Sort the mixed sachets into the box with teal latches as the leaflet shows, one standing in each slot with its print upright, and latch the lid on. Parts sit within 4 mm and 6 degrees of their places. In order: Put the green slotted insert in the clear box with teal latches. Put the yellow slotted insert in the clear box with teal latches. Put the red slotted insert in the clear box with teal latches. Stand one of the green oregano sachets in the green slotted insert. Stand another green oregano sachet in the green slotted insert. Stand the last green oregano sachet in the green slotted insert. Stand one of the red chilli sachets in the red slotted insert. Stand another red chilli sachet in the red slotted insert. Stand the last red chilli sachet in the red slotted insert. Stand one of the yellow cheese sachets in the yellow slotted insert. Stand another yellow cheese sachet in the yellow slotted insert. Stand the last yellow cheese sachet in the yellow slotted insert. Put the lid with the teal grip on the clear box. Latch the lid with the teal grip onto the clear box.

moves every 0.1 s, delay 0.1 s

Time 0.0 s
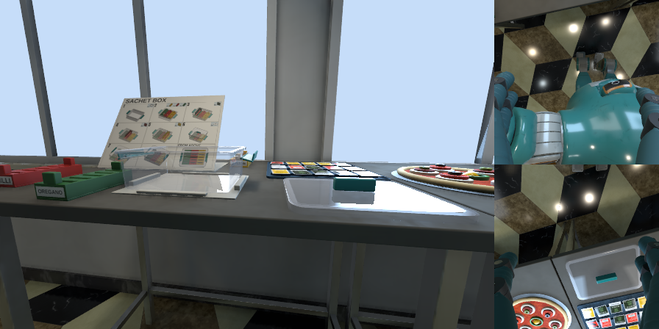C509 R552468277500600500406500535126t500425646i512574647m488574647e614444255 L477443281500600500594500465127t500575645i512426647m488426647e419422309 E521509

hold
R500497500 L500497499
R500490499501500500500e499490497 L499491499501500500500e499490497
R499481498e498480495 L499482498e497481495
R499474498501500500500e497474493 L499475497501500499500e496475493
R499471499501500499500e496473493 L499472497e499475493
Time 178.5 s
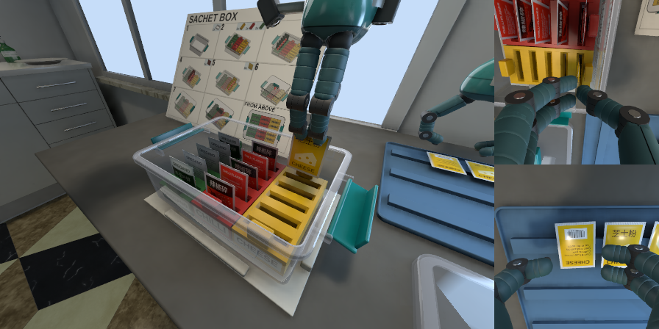C535 R595542325500600500585500448047t500468630i512531631m488532631e608464253 L520523304498600495556506582000t500508645i512493646m488493646e448447303 E515535

R500517501 L500511501499499498500
R500515500 L500512499
R500512500 L499512499501500499500
R500508500 L499511499
R500505500 L499510499501500499500
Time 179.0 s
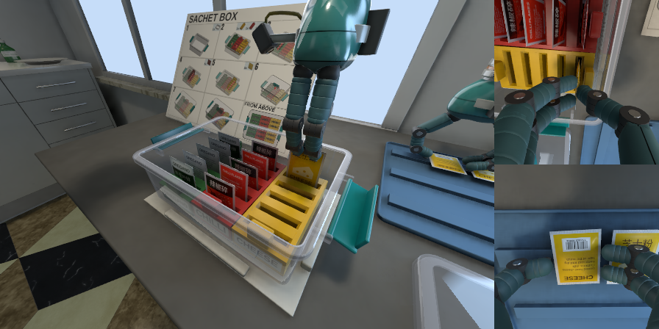C535 R595550325500600500585500447047t500468630i512531631m488532631e607469254 L519529304500600495556504583000t500508645i512493646m488493646e447451304 E515535

Rt500503500i500495500m500495500 L499507499t500496498i500503499m500503498
L500503500t500501500i500501500m500501500
Rt500506500i500495500 Lt500502500i500498500m500498500
Rt500501500i500500501m500500501 Lt500502500i500497500m500497500
Rt500503499i500499500m500499500 Lt500502500i500497500m500497500
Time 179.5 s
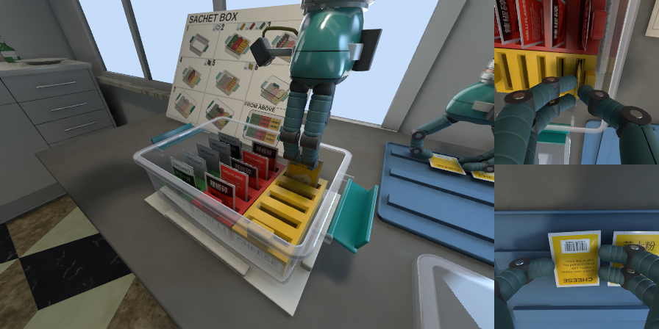C535 R595550325500600500585500447041t500470630i512528630m488529630e607469254 L519531303501600495556504583001t500510645i512492646m488492646e447453304 E515535

Rt500503499i500498499m500497499 Lt500502500
Lt500502500i500498500m500498500
hold
R500498499 L500495500t500503500i500496500m500497500
R500490499m500498500 L500488500t500503500
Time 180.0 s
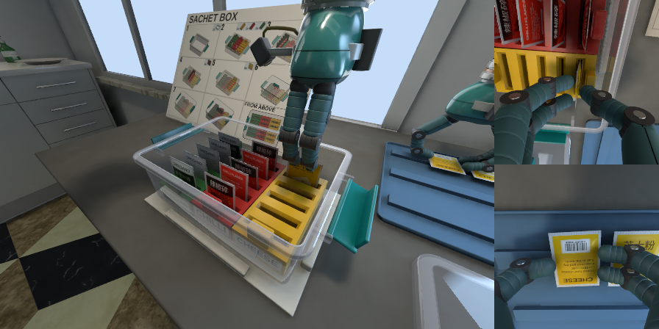C535 R595550325500600500585500448040t500471629i512528630m488528630e607469255 L519531303501600495556504583007t500512645i512489646m488488646e447452304 E515535

R498483500500502501500 L500479501500502500500
R494480499499504503500 L500471502500506498500e494483498
R486483496498509506500 L501474503501511493500m500499500e486486499
R476485495497515509500t500503499i500497500m500498500 L501483505503517488500
R467485494496520511500 L501490507505522485500
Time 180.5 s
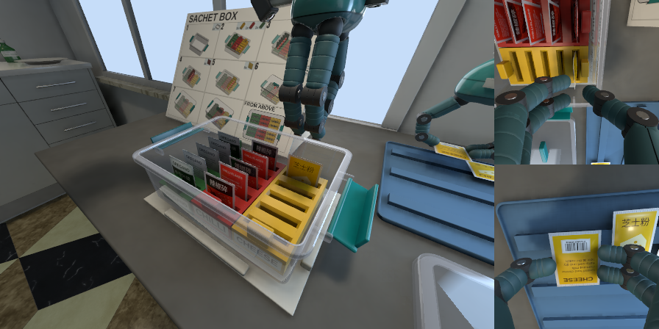C535 R591542324494600499579504439039t500471629i512528630m488528630e608465254 L520519304507600496565498576013t500515645i512486646m488486646e443446304 E515535

R462485491495523513500e504493496 L501492507505524483500
R459484490495526515500e507493493 L501493507505524483500
R459483491495527516500e508495491 L501492507505523483500
R458482491495527516500 L501492508505523483500
R458483490495527516500 L501493508506523483500
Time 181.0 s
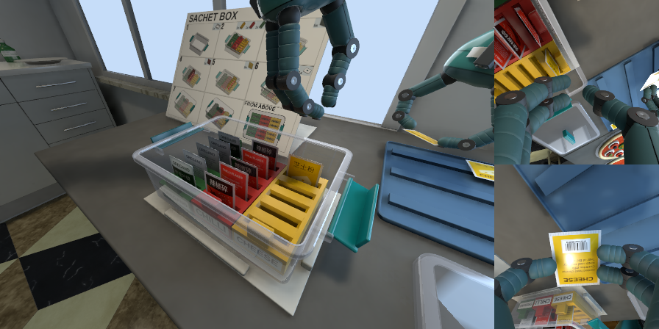C535 R569533319468595499542513410038t500472629i512527631m488527630e611462251 L521514308536593496586469540013t500515645i512486646m488486646e427450304 E515535

R457484490495527516500 L501494508506524483500
R457484490495526516500 L501493508505524483500
R458484490496526516500 L502493509505524483500
R460484490496526516500 L502493508505523484500
R464486491496524514500 L502493507505521485500
